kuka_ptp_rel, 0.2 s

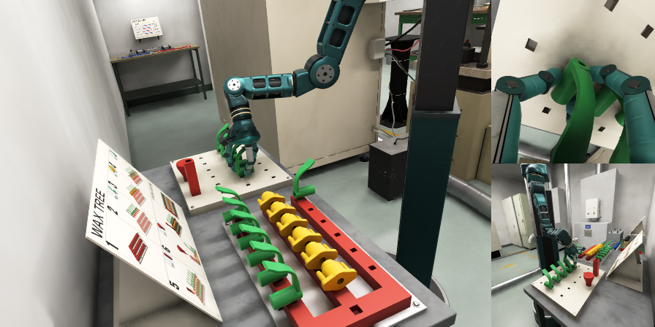R joints -27 14 79 37 -100 73, 392 234 903, 10 4 -99, 72 -69 5, 36, tips 0 -23 154, 24 14 155, -24 14 155. Torso joints 843. Base. Camera -58 1035 1369, 43 -78 -44, -90 -43 -13

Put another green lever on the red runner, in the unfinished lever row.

PTP_REL {A1 0.01, A2 -0.18, A3 3.39, A4 0.40, A5 -2.53, A6 1.98}
GRIP(20.9)
